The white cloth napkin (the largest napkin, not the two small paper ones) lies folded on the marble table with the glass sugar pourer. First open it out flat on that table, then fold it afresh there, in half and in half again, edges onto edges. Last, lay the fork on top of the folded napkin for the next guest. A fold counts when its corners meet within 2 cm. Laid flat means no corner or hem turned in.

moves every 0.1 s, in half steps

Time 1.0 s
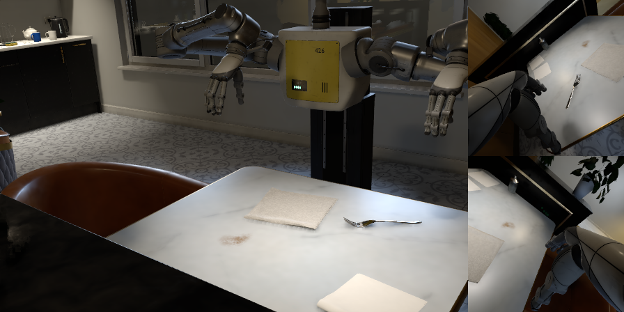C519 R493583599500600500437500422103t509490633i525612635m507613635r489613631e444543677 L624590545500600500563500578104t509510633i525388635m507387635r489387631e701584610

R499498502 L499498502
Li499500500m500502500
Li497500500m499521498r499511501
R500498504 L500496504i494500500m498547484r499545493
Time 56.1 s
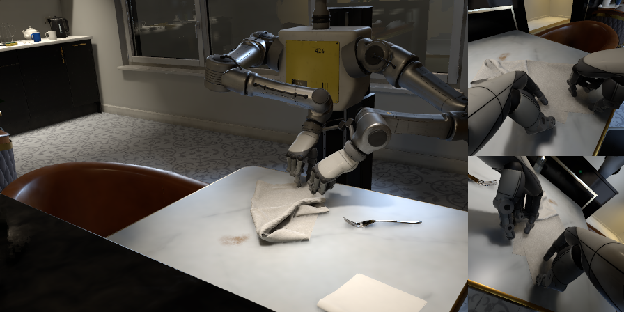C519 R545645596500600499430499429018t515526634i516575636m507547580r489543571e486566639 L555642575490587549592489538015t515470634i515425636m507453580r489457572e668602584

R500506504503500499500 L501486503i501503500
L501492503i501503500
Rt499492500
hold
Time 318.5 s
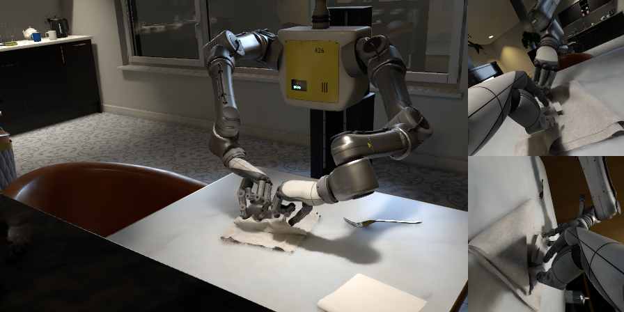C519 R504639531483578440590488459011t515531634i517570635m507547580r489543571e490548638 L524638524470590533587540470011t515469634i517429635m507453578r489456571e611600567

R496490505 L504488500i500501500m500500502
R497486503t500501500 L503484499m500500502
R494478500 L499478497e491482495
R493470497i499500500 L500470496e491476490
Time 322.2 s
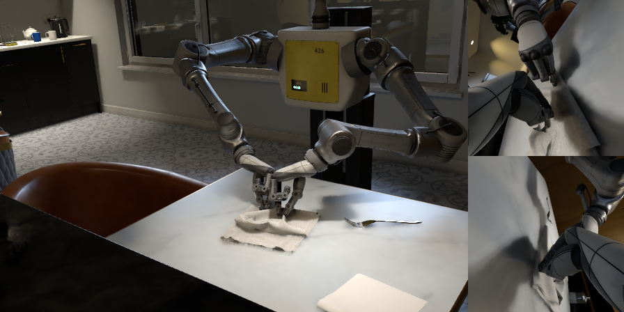C519 R512645555486577438588481457000t518548634i518557636m507547572r489544564e462556654 L523642540475591468591511461000t517456634i518443636m507453574r489456565e639610574

Rt503526488i505472486m500500497r500501497 L498502499501500503500
Rt503529486i506470484m500500497r500501498 L498504495500502504500
Rt503529485i506469483m500501498 L498506489502502507500r500500501
Rt503529485r500502499 L495506481502502507500
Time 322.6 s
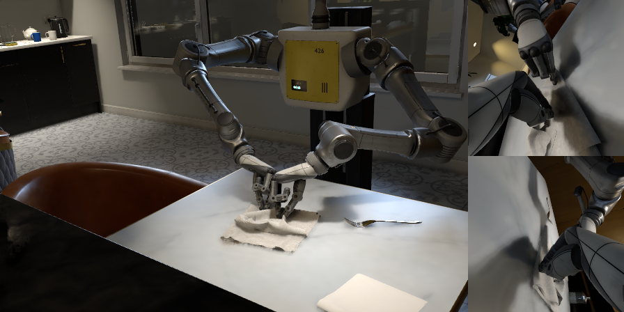C519 R512645555486577438588481457000t518547634i518557636m507548569r489545561e462556654 L523643538472591469591514460000t517456634i518443636m507453573r489455565e639610575

Rt503529486m500501499 L490504477
Rt503529485i506470484 L485500473
Rt503529485 L484498470
R501500503t503529485 L484496470500500500500t502490496i502510496m500500501
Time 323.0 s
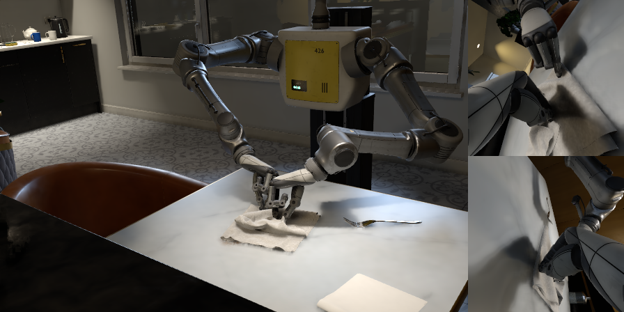C519 R512645555486577438588481457000t518547634i518557636m507549568r489547560e462556654 L520644532470591470590516460000t517456634i518443636m507453573r489455565e635610573

Rt503529486 L484496470t504478491i504521490m500499500r500500499
Rt503529486 L484496470t506471486i505529484m500500498r500500498
Rt503529486 L484498470t506471486m500500497r500499497
R499502502t503530485 L484498470t504471486m500500497r500499497
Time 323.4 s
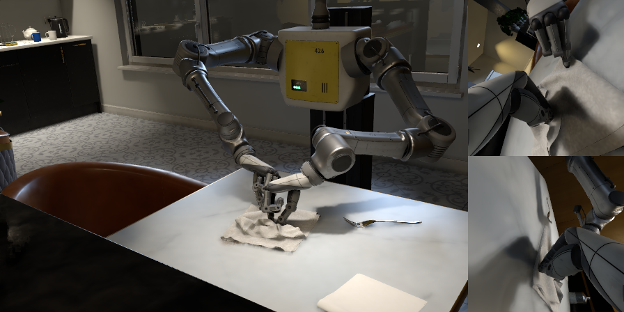C519 R512645555486577438588481457000t518547634i518557636m507549568r489547560e462556654 L517644525470591470590516460000t518454633i518445635m507452572r489455563e629608571

Rt503530485 L484496470t503471486m500500497
Rt503529485 L484496470t503471486m500499498r500499498
Rt503529486 L484498470t503471486m500499498
Rt503529486 L484498470t503471486
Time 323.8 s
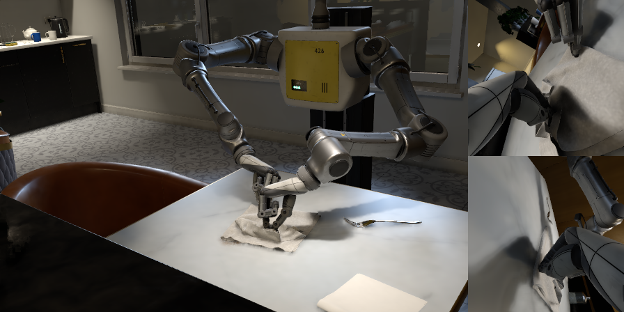C519 R512645555486577438588481457000t518547634i518557636m507549568r489547560e462556654 L513644519470591470590516460000t518454634i518445635m507451568r489453561e622606570

Rt503529486 L485496471t503471486
Rt503529486 L487498473t503471486
Rt503529486 L488498480t503471486
Rt503529485 L494498487t503471486
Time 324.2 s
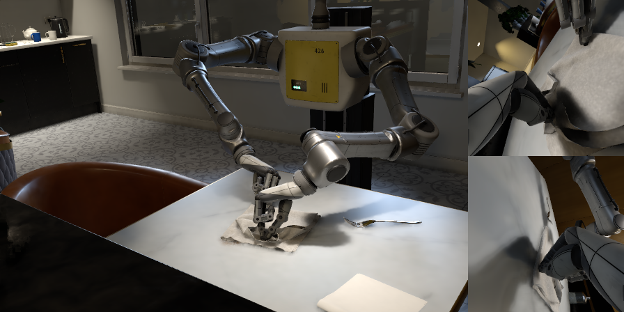C519 R512645555486577438588481457000t518547634i518557636m507549568r489547560e462556654 L510644513470591470590516460000t518454634i518445635m507451568r489453560e616604568

Rt503529486 L498496495t503471486
Rt503529486 Lt503471486
Rt503529486 Lt503471486
Rt503529485 L499498504t503471486
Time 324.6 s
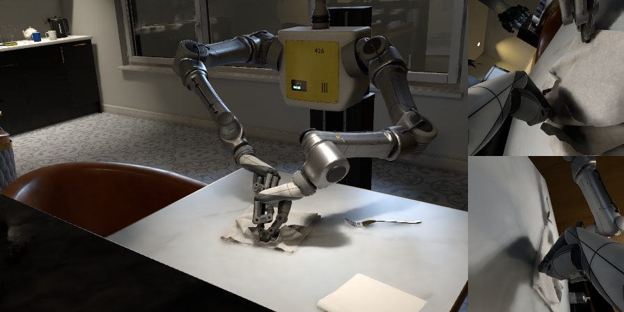C519 R512645555486577438588481457000t518547634i518557636m507549568r489547560e462556654 L510644512470591470590516460000t518454634i518445635m507451568r489453560e615604568

Rt503529485 Lt503471486
Rt503529486 Lt503471486
Rt503529486 Lt503471486
Rt503529486 Lt503471486
Rt503529486 Lt503471486
Rt503529486 L502498501t503471486
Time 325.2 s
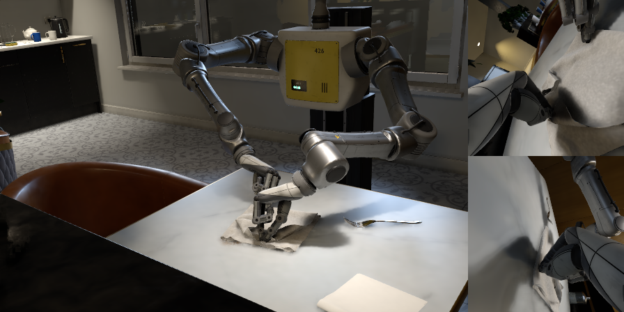C519 R512645555486577438588481457000t518547634i518557636m507549568r489547560e462556654 L510644512470591470590516460000t518454634i518445635m507451568r489453560e615604568

Rt503529485 L506498500t503471486
Rt503529486 L513498499t503471486
Rt503529486 L524496494t503471486
Rt503529486 L531496491t503471486
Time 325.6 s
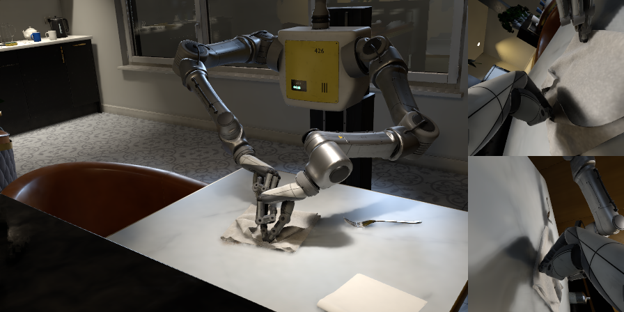C519 R512645555486577438588481457000t518547634i518557636m507549568r489547560e462556654 L513644511470591470590516460000t518454634i518445635m507451568r489453560e617604568

Rt503529486 L534496489t503471486
Rt503529485 L534498489t503471486
Rt503529485 L533500487t503471486
Rt503529486 L532498484t503471486
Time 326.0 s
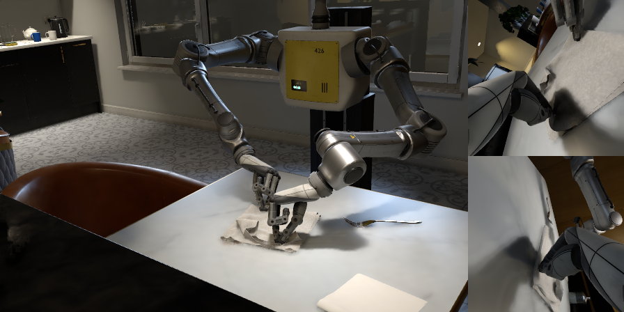C519 R512645555486577438588481457000t518547634i518557636m507549568r489547560e462556654 L520644508470591470590516460000t518454634i518445635m507451568r489453560e622603568

Rt503529486 L531498482t503471486
Rt503529486 L531498480t503471486
Rt503529486 L528498478t503471486
Rt503529486 L526498476t503471486
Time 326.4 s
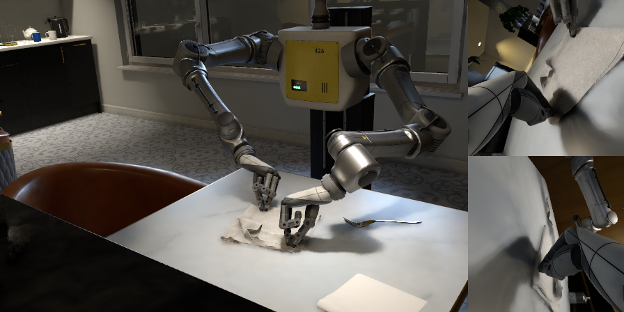C519 R512645555486577438588481457000t518547634i518557636m507549568r489547560e462556654 L526644503470591470590516460000t518454634i518445635m507451568r489453560e624602568

Rt503529485 L523498474t503471486
Rt503529485 L523492473t503471486
Rt503529486 L522480476t503471486
Rt503529486 L521466484501500498500t503471486e498472489
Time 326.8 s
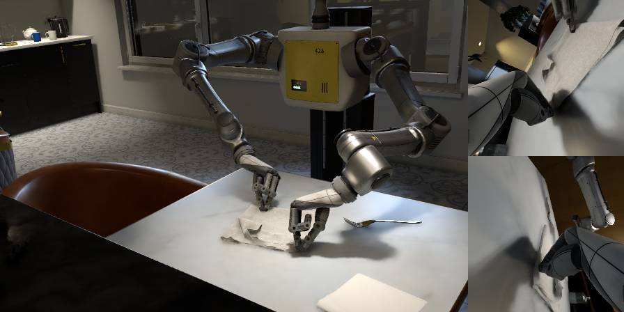C519 R512645555486577438588481457000t518547634i518557636m507549568r489547560e462556654 L531643498470591470590516460000t518454634i518445635m507451568r489453560e624600567

Rt503529486 L513454505505500498500t503471486
Rt503529486 L503446525508500497500t503471486
Rt503529486 L497446542511500494500t503471486
Rt503529485 L494450549514500492500t503471486
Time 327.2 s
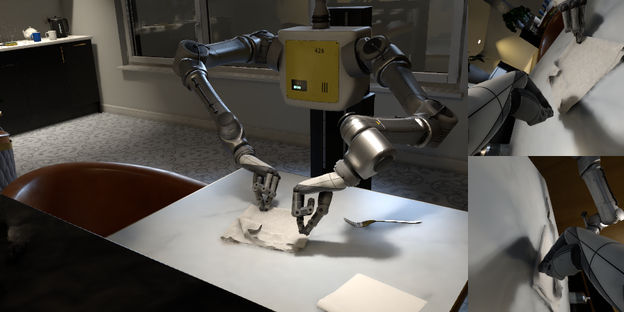C519 R512645555486577438588481457000t518547634i518557636m507549568r489547560e462556654 L532633501473593474591516461000t518454634i518445635m507451568r489453560e627595565

Rt503529485 L495462541511500494500t505476489i505524488m500500498r500499498
Rt503529486 L496476528508502497500t503485493i503516493m500499497
Rt503529486 L496488516t501494497i501506497r500499498
Rt503529486 Lt500500499i498500500m500500499
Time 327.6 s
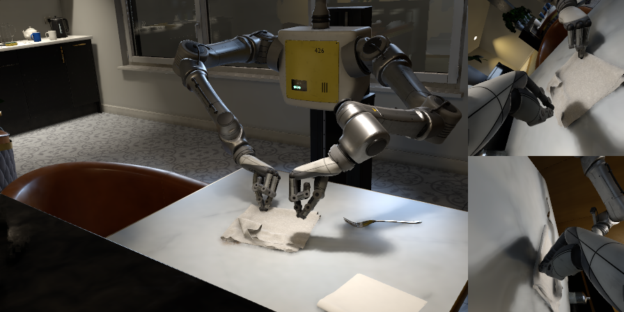C519 R512645555486577438588481457000t518547634i518557636m507549568r489547560e462556654 L532628507475595480591515461000t518454633i524445635m507450565r489453559e629592564

Rt503529486 Lm500501503r500501502
Rt503529486 L501498503t500499499m500502505r500502504
Rt503529486 L499500504500498500500i500502499m500501506r500502505
Rt503529485 L493506508499496502500m500501504r500501504
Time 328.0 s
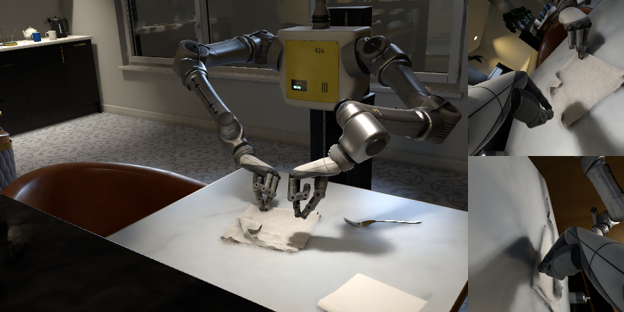C519 R512645555486577438588481457000t518547634i518557636m507549568r489547560e462556654 L532628508475595480591515461000t518456633i519443636m507452570r489455562e629593565

Rt503529485 L484516515496496505500m500500503
Rt503529486 L472528523491492507500
Rt503529486 L463540531488490508500m500500501
Rt503529486 L457544533489488511500t499504501i499500501m500501508r500502507
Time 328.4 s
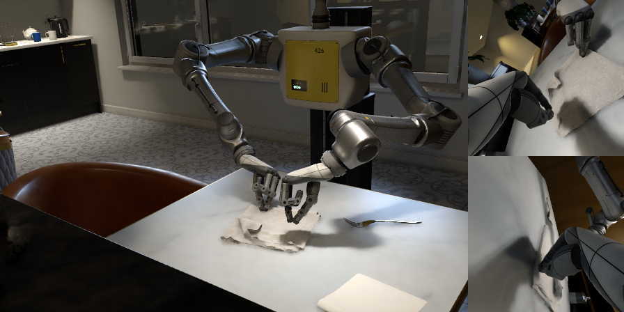C519 R512645555486577438588481457000t518547634i518557636m507549568r489547560e462556654 L526633511473593474592518465000t518456633i519443635m507452573r489455564e630598567

Rt503529486 L458544531490490509500t499502501
Rt503529486 L468536522
Rt503529486 L473530513497498503500t500499500
Rt503529486 L476522508t500498500i500501500
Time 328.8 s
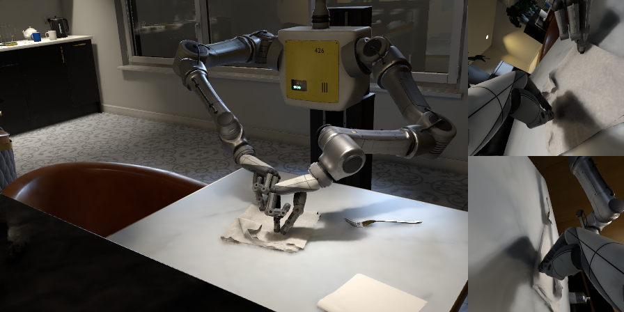C519 R512645555486577438588481457000t518547634i518557636m507549568r489547560e462556654 L519641515470590469593520469000t517459634i518443636m507453580r489457571e628606570

Rt503529486 L470516510t500498500
Rt503529485 L467506509t500498500i500503499
Rt503529485 L464500510t501497500i501505498
Rt503529486 L463496512
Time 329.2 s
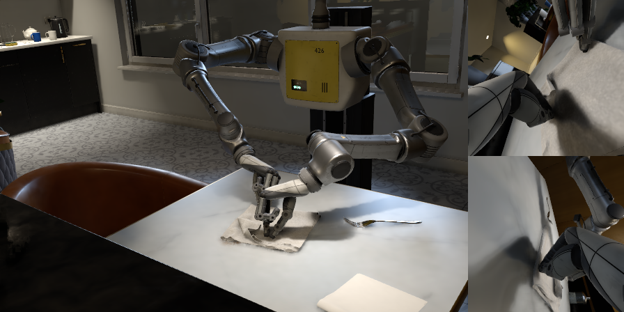C519 R512645555486577438588481457000t518547634i518557636m507549568r489547560e462556654 L512644517470590469593520469000t517458634i518444636m507453581r489457571e623607570

Rt503529486 L466498511t501495500
R501502503t503529486 L466498511
Rt503529486 L464496510t501494500i500504499
Rt503529485 L462496509t501495499i500502500
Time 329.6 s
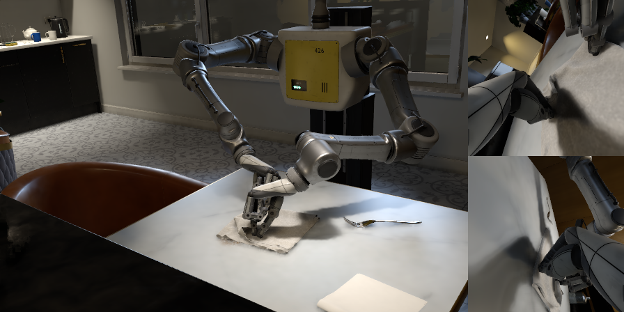C519 R512645555486577438588481457000t518547634i518557636m507549568r489547560e462556654 L505644518470590469593520469000t517456635i518443636m507453581r489457571e617608570

Rt503530485 L465498508t502484494i502515495m500500498r500500498
Rt503529485 L465496508t503473488i505527488m500500496r500500497
Rt503529486 L465498508t504467484i507533483r500500497
Rt503529486 L463496507t504467484m500500496r500500497
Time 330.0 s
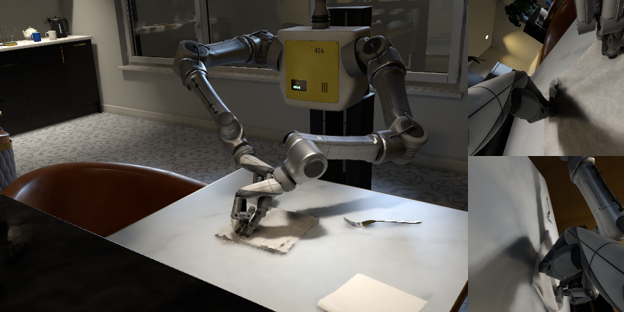C519 R512645555486577438588481457000t518547634i518557636m507549568r489547560e462556654 L498644519470590469593520469000t518454635i518444636m507453577r489457568e610607570

Rt503529486 L463496507t504467484m500500497r500500497
Rt503529485 L465498508t504468484m500500497r500500497
Rt503529485 L464498510t504468484m500500497r500499497
Rt503529486 L466496511t504468484m500500497r500499497
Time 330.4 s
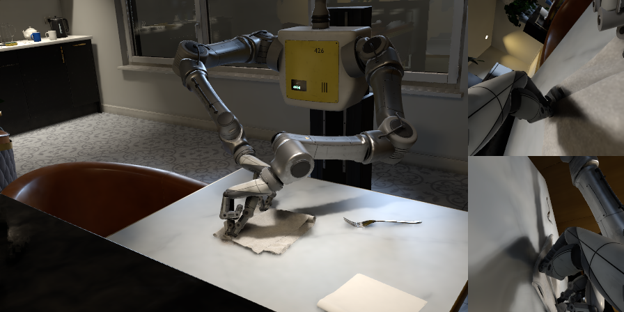C519 R512645555486577438588481457000t518547634i518557636m507549568r489547560e462556654 L490644521470590469593520469000t518454635i518444636m507453573r489456565e603607571

Rt503529486 L466496511t504468484m500500497r500499497
Rt503529486 L464496510t504468484m500500497
Rt503529486 L466494511t504468484m500499497r500499498
Rt503529485 L470482510t504468484
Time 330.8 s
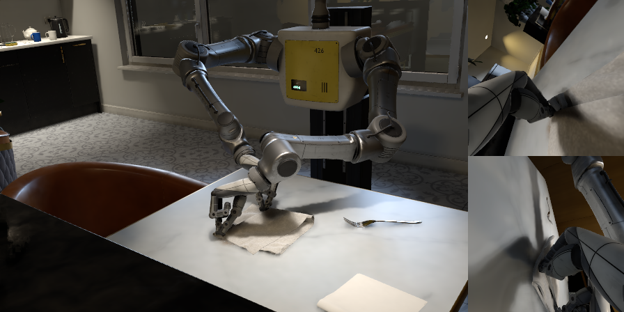C519 R512645555486577438588481457000t518547634i518557636m507549568r489547560e462556654 L483643522470590469593520469000t518454635i518444636m507453569r489455561e596606572

Rt503529485 L478466507500500500500t504468484m500499499r500498499
Rt503529486 L502456501503500497500t504468484m500499499
Rt503529486 L529450492508500497500t504468484
Rt503529486 L553450484510500495500t504468484
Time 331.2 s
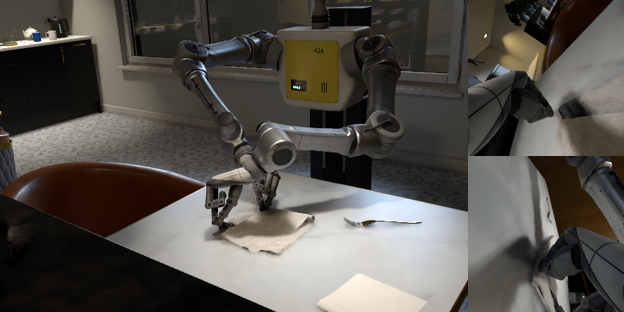C519 R512645555486577437588481457000t518547634i518557636m507549568r489547560e462556654 L483635522471591471593520470000t518454635i518444636m507451568r489453560e595602570

Rt503529486 L563456481513500494500t504468484
Rt503529485 L568460479515500493500t501490496i502511496m500500502r500501501e533462476
Rt503530485 L563462481515502493500t501490496m500501504r500501503
Rt503529485 L551468485511502494500t502488495i502514495m500501504r500502504
